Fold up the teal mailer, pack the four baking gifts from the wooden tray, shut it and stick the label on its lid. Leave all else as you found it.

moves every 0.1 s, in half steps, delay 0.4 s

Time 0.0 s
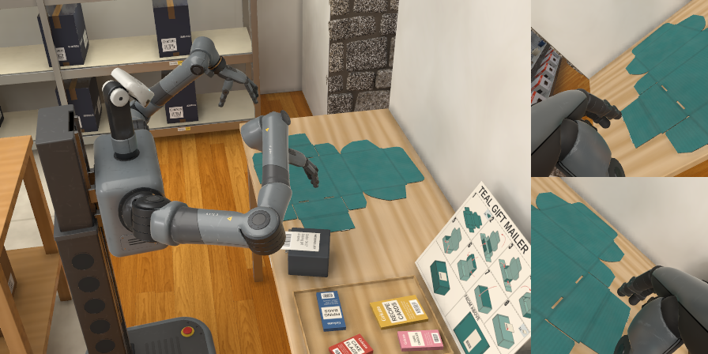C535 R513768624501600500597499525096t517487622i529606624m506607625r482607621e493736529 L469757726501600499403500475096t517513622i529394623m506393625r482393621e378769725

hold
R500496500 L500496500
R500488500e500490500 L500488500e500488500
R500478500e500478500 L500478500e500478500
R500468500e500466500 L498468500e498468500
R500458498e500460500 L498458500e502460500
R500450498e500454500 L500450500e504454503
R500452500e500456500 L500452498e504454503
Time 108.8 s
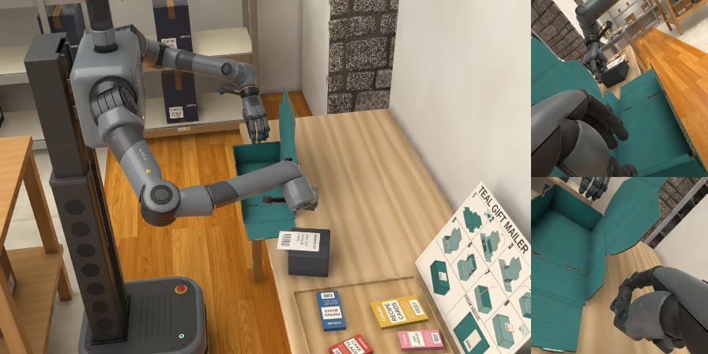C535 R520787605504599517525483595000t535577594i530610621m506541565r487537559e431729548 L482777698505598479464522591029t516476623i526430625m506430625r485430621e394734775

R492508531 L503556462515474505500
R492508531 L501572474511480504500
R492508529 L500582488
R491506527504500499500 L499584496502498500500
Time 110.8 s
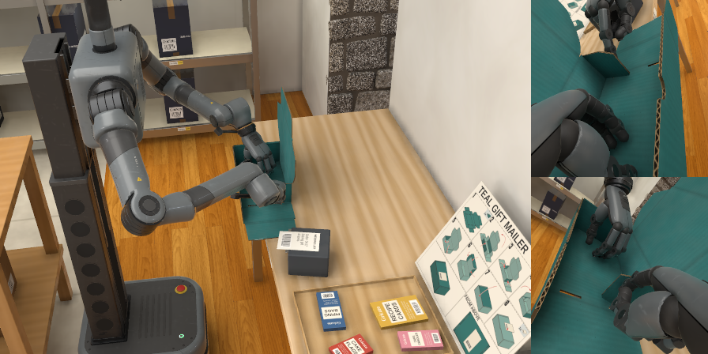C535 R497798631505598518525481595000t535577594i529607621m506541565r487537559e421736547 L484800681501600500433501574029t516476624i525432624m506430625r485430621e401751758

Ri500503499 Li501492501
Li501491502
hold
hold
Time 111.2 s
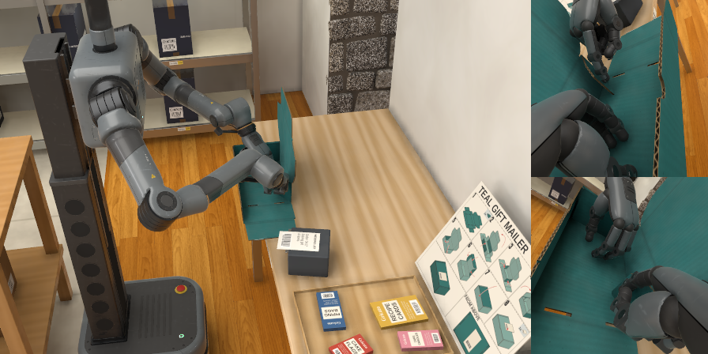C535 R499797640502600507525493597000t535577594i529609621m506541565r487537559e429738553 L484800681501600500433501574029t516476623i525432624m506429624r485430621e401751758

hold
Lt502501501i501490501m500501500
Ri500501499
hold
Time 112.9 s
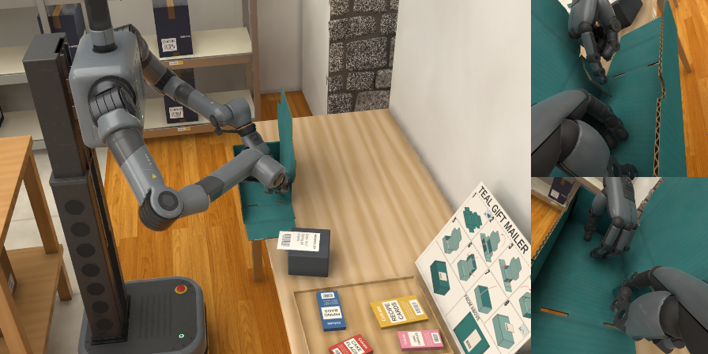C535 R500797640502600507525493597000t535577594i530610621m506541565r487537559e430738554 L484800681501600499433501574029t517476624i526430625m506430624r485430621e401750758

R486464434508496500500 Lt503503500
R474464434504494501500
R455464438493488503500i500499500
R435466445483484503500 L495532505t503502501
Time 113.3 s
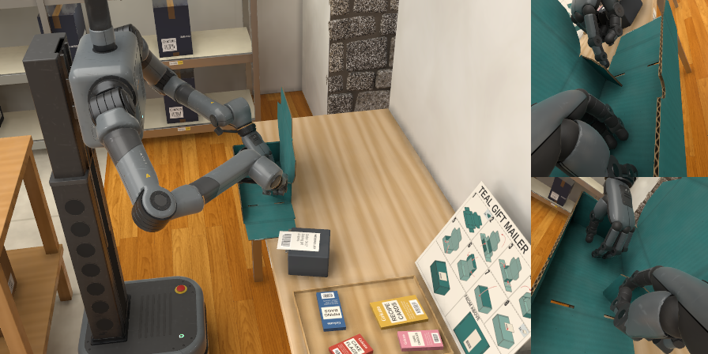C535 R498793633503600509525490596000t535577594i530610620m506541565r487537559e427735550 L484800681501600499433501574029t517476624i526430625m506430624r485430621e401750758

R421474456479482504500
R417486468478482506500 Li501490502
R426508480480484506500
R445528487483488505500
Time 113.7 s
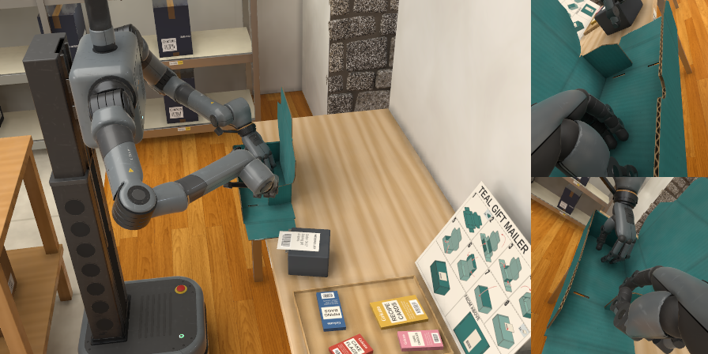C535 R490785619503600509518490598000t535577594i530610620m506541565r487537559e418724540 L484800681501600499433502574030t517477623i526431625m506430624r485430621e400750758

R481542492489494504500
R515546499495498503500 Li501490501
R542532504498498502500
R557514509
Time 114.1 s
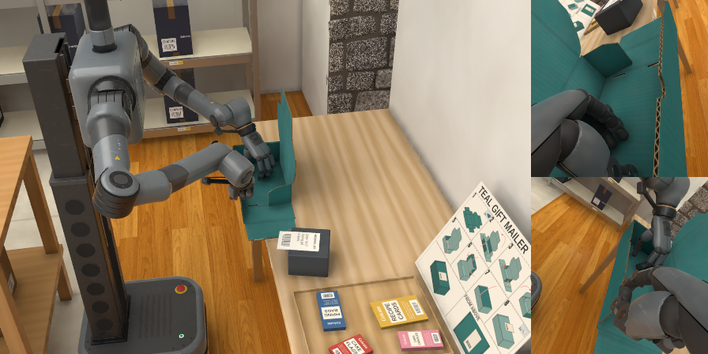C535 R473783612501600494506505600000t535577594i529609620m506541565r487537559e411711533 L484800681501600499433502574029t517476624i526431625m506430624r485430621e400750758

R562502518498500500500 Lt503503501
R558500529
R551500542498500500500i500500501
R541504553
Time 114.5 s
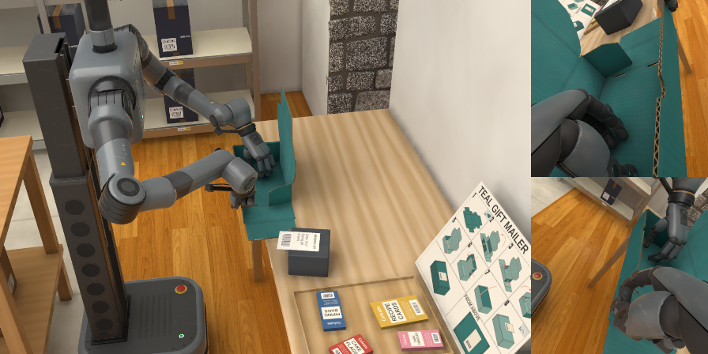C535 R476790612500600491504509599000t535577594i529609620m506541565r487537559e413716535 L484800681501600499433501574029t517476624i526430625m506430624r485430621e400750758

R526508558
R511512561i500502500 Lt503504500
R497512560i500502499
R485510556i500501499
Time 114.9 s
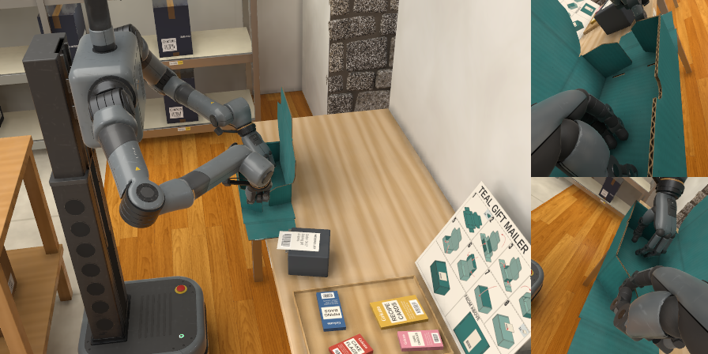C535 R487790619500599489504511599000t535577594i529609621m506541565r487537559e423724541 L484800681501600499433501574029t517476624i526430625m506430624r485430621e401750758

R477508545i500500499 Lt503503501
R478504532i500502499 Lt502502501i501493501
R488502518i500503499 Lt501497500i500500501m500501500
Lt501494499i500503499m500502499
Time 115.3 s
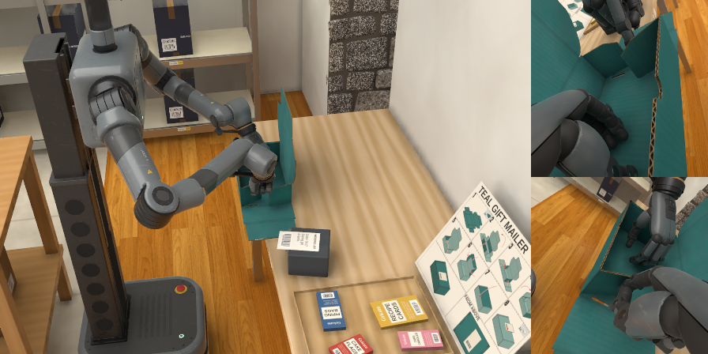C535 R488792632500599489504511599000t535577594i529609622m506541565r487537559e429731548 L484800681501600499433502574030t517477623i526431624m506430624r485430621e401750758

Ri500502499
Lt501494499i500503500m500501500
hold
Lt501492499i500504500
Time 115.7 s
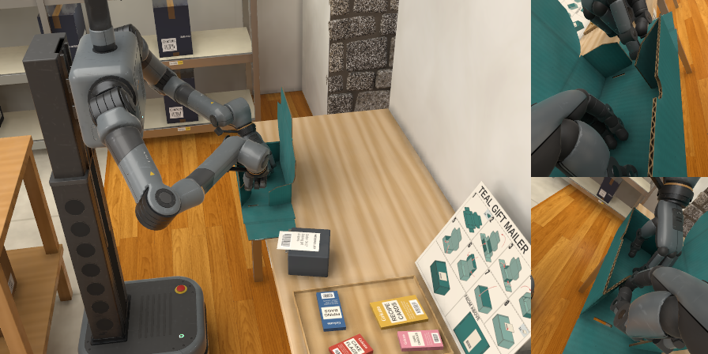C535 R484793637500599489504511599000t535577594i530610621m506541565r487537559e430734550 L484800681501600499433502574029t517477623i526431624m506431624r485430621e400750758

R504502499 Lt501493499
R507500493 Li500503500
R519494477502500500500 Lt501495500i500502500
R528488459506502501500 Lt501496500m500499500
R525482442512506500500i500499501 Lt501497500
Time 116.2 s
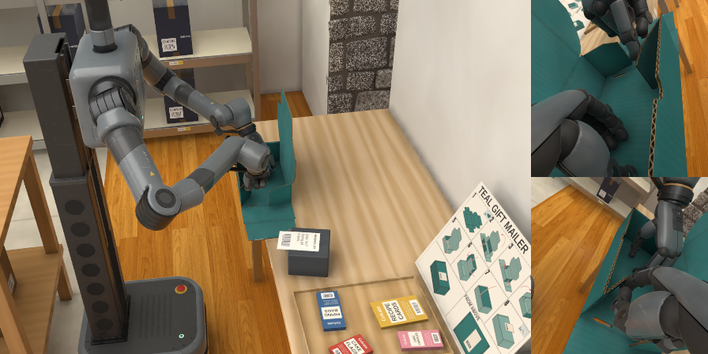C535 R484793637500599489504511599000t535577594i530611620m506541565r487537559e429734550 L484801681501600499433501574028t516476623i526431624m506432624r485430621e400751758

R515480434520508500500 Lt501498500i500501500
R501490429527510497500
R493506429529512495500 Lt501499500
R487518430531514496500 Lt501498500
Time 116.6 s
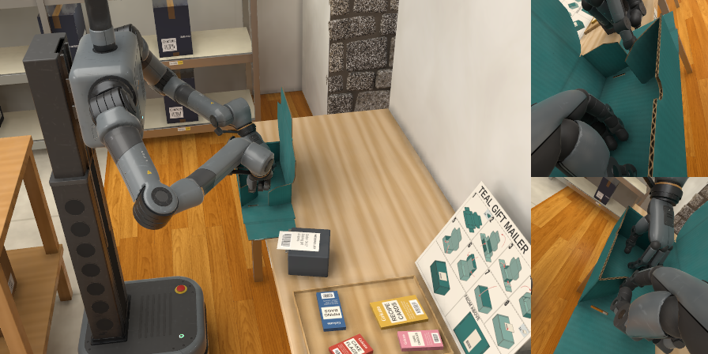C535 R487790631500600493505507600000t535577594i530611620m506541565r487537559e428731548 L484800681501600499433501574028t516475623i526431624m506432624r485430621e400751758

R485524432534516494500
R484526434534516494500 Lt501497500
R484526434534516494500 Lt501496500i500502500
R485530438532518494500
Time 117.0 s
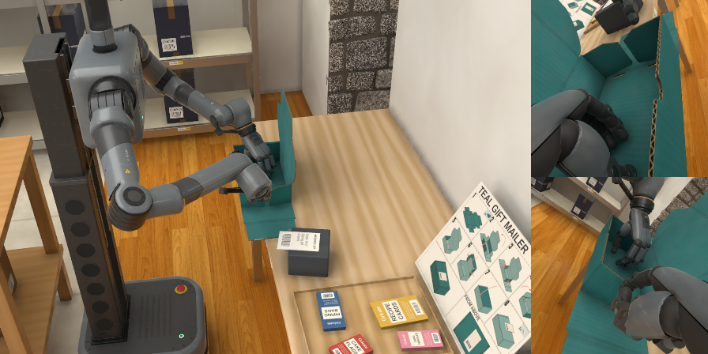C535 R486789617503599513513487598000t535577594i530610621m506541565r487537559e416724539 L484801680501600499433501574028t516476623i526431624m506431624r485430621e401751758

R486536444532518492500
R487542451531518490500
R488548455531520490500 Lt501497500i500501500
R490550457529520489500e467554543 Lt501498500
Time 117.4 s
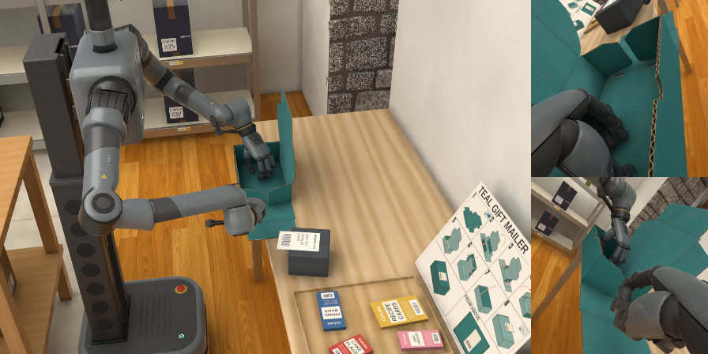C535 R482793603511592537523461589000t535577594i530610621m506541565r487537559e399726537 L484801681501600499433501574028t516476623i526431624m506431624r485430621e401751758

R491548460529520489500e480550543
R495542464524518490500e490544541
R495534475520514492500e498534534
R498520487511508496500
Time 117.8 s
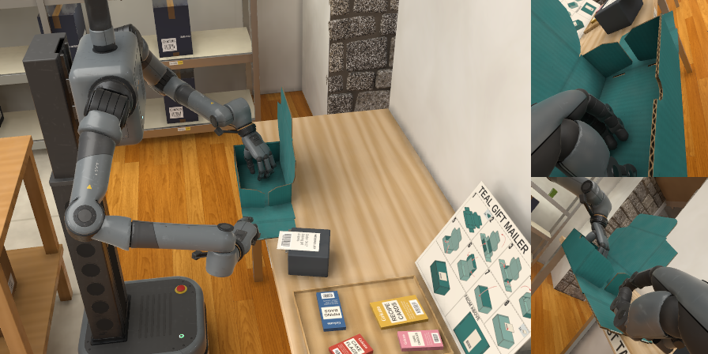C535 R479802593525580555531440574000t535577594i530610621m506541565r487537559e385738544 L484801681501600499433501574028t516475623i526431624m506431624r485430621e401751758

R503508496 Lt501497500
R504504501500500500500
hold
hold
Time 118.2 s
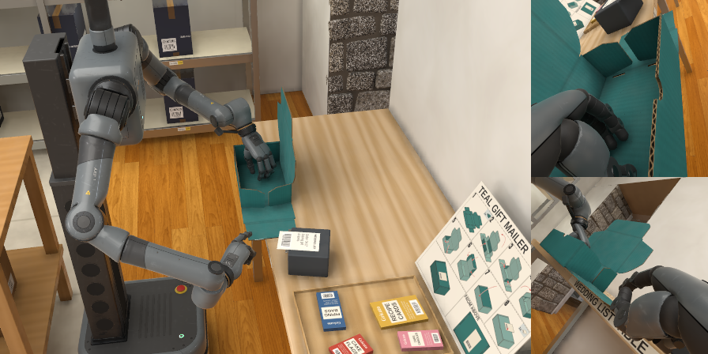C535 R477809586537567564534426558000t535577594i530610621m506541565r487537559e382747553 L484801681501600500433501574028t516475623i526431624m506431624r485430621e401751758

hold
hold
R502500500
hold
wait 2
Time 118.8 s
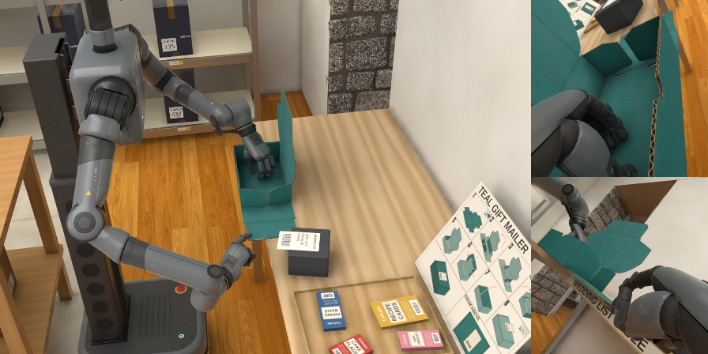C535 R478809586538567564534425557000t535577594i530610621m506541565r487537559e383748554 L484801681501600499433501574028t516475623i526431624m506431624r485430621e401751758

R501516504505504497500
R501534506512508492500 L495528505
R502558509516510489500
R507572516518512489500 L495526505
R512564531514510492500
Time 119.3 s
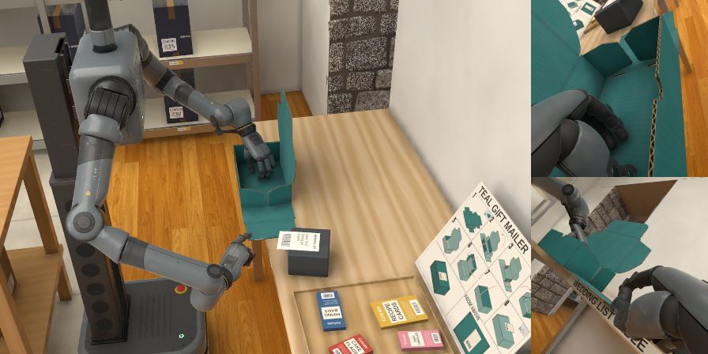C535 R477809586538567564534426558000t535577594i530610621m506541565r487537559e382748553 L484801681501600499433501574028t516475623i526431624m506431624r485430621e401751758

R518542544507506497500
R516516554
R511496561500502500500e479506512 Lt501498500
R502484565e466502508
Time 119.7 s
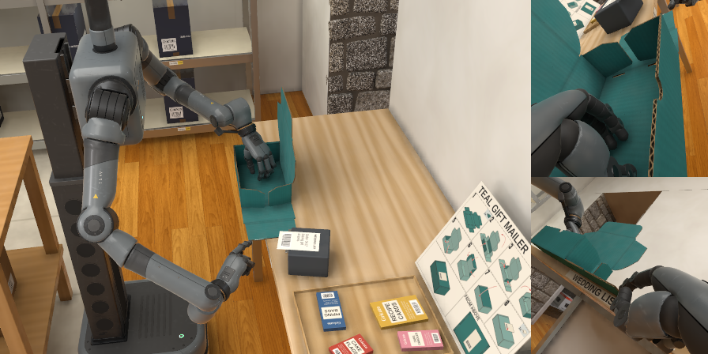C535 R478820588547556568532417546000t535577594i530610621m506541565r487537559e388756563 L484801681501600500433501574028t516475623i526431624m506431624r485430621e401751758

R495482566e462500509
R494478562498498502500i500501499
R496470554495496503500
R498454540493490507500i500500499
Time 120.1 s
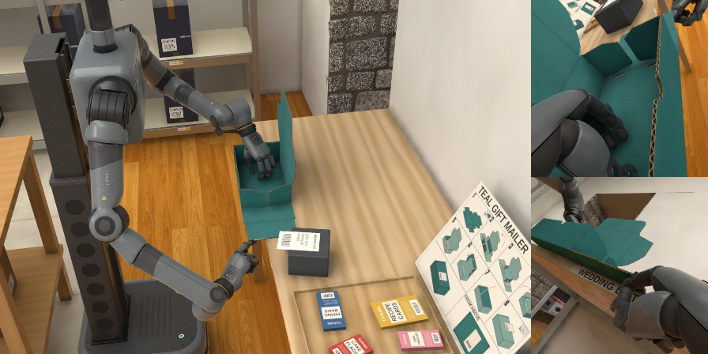C535 R481824599550553569531415542000t535577594i530610621m506541565r487537559e390760569 L484801681501600500433501574028t516475623i526431624m506431624r485430621e401751758

R499438528488484508500
R498430520486482510500e491458439
R499428516486482510500i500503499
R501428506489486506500i500504499
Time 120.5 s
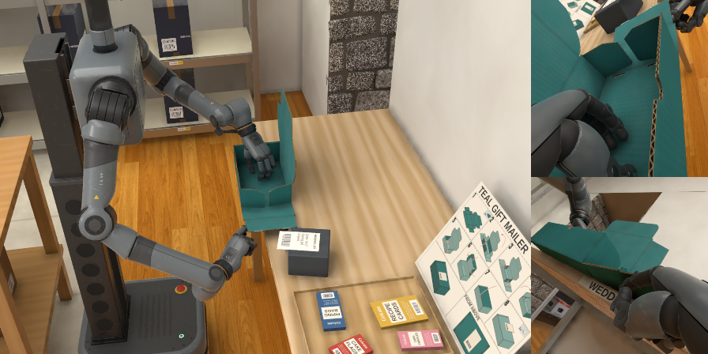C535 R479819613549555568532416544000t535577594i530610620m506541565r487537559e382759570 L484801681501600500433501574028t516475623i526431624m506431624r485430621e401751758

R502430498493492503500
R504440491498496502500
R505450487e497474475
R504470489i500503499
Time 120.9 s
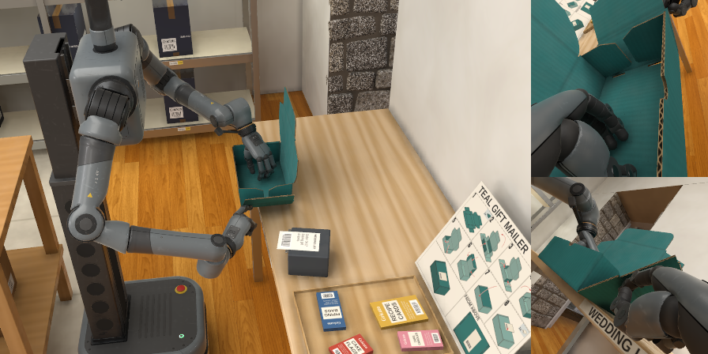C535 R478805617537564567531424557000t535577594i529607621m506541565r487537559e380751558 L484801681501600500433501574028t516475623i526431624m506431624r485430621e401751758

R503488494
R504498499
hold
hold
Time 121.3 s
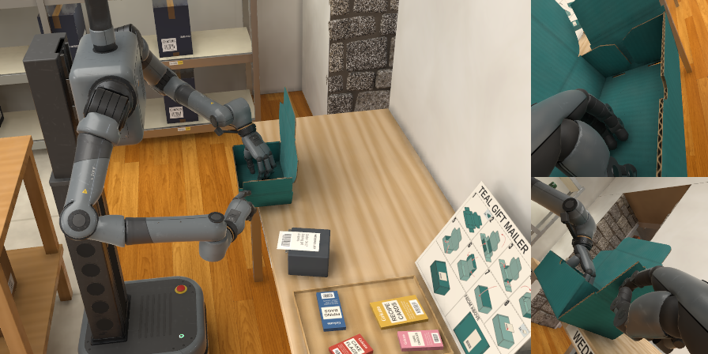C535 R478792615533567566530426560000t535577594i529609621m506541565r487537559e378744551 L484801681501600500433501574028t516475623i526431624m506431624r485430621e401751758

hold
Rt500499503i500499501m500500501
Rt499486515i500498502m500498513r500499505
Rt494462528i500497502m500511540r501500529
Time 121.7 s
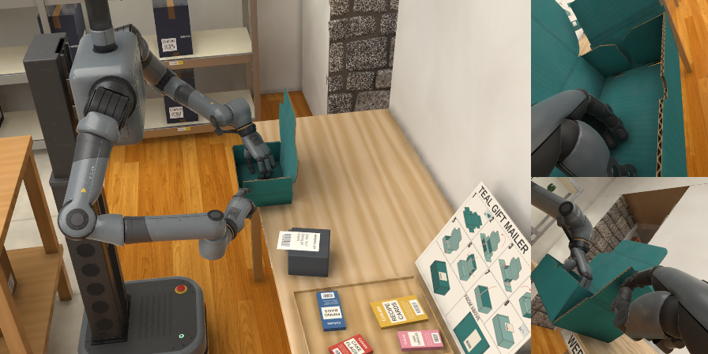C535 R478790614533567567530426560000t535577594i530611620m506541565r487537559e378743550 L484801681501600500433501574028t516475623i526431624m506431624r485430621e401751758

Rt488428527i500500501m500542555r499522554
Rt486434514i500496502m500564542r496557554
Rt488453500i500496502m500553518r495567530
Rt493476495i500498501r496541507
Rt496487496m500510499
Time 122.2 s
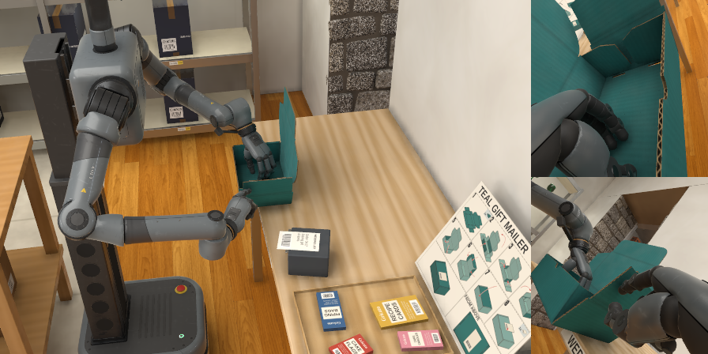C535 R478790614533567567530426560007t532552617i529608622m506543595r488534579e378743550 L484801681501600500433501574028t516475623i526431624m506431624r485430621e401751758

Rr499509498
R503496505498496502500t499498499i500501500m500501499r499506498
R506488509493492503500
R509478516489484504500t500503501i500498501m500497500r500498500
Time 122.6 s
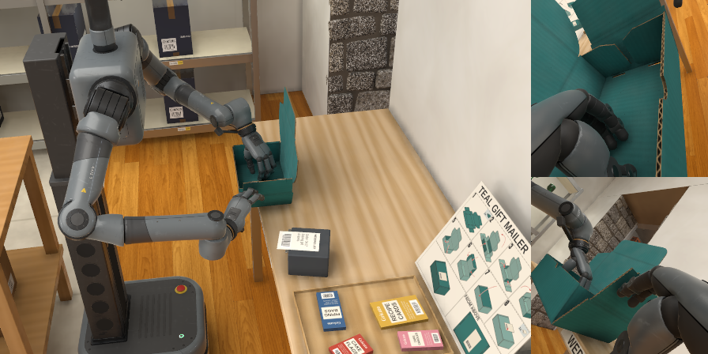C535 R478790614533567567530426560096t518492623i529605624m506604625r483599623e378743550 L484801681501600500433501574028t516475623i526431624m506431624r485430621e401751758

R512470525484476507500i500498501
R512468531482472507500t500505501i500496500m500495500r500495500
R512470535480472506500t500508502i500498500m500499500
R511472539480472506500t500512502i500497500m500499500r500495500
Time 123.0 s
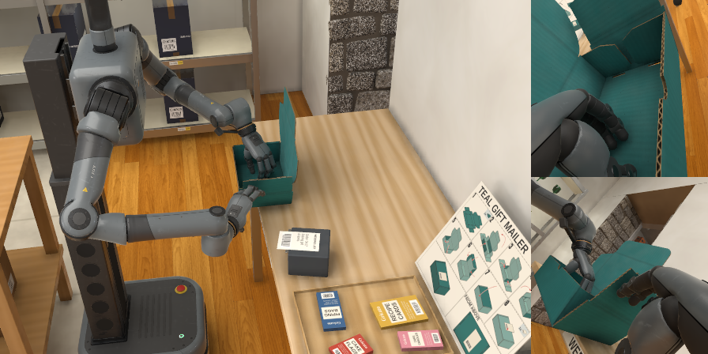C535 R478788615530569566528428563096t517488622i529604624m506605624r482605621e380742548 L484801681501600500433501574028t516475623i526431624m506431624r485430621e401751758

R511476539481474504500t500515502i500495501m500497501
R509480536483476503500t500510501i500497501m500497501r500497500e565476490
R508484534485482501500t500508500i500497500m500497500r500497500
R506490532490486500500t500503500i500499500r500497500
